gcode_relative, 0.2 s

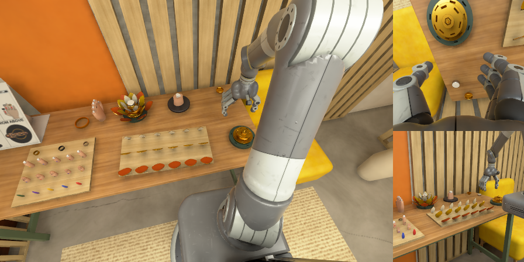R 539 -156 122, 1 -1 -100, 20 98 0, 113, tips 0 -73 176, 30 63 178, 0 63 178, -30 62 178. Base. Head -10 56. Camera 10 144 772, 55 -10 -83, -17 -98 0

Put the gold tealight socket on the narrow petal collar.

G91 G1 X36.2 Y2.7 Z-0.8 A0.0 B-0.2 C2.2 S94.6
M100 (thumb) 0.0 5.5 0.5
M100 (index) 0.0 -6.3 -0.1
M100 (middle) 0.0 -7.3 0.0
M100 (ring) 0.0 -6.5 0.0
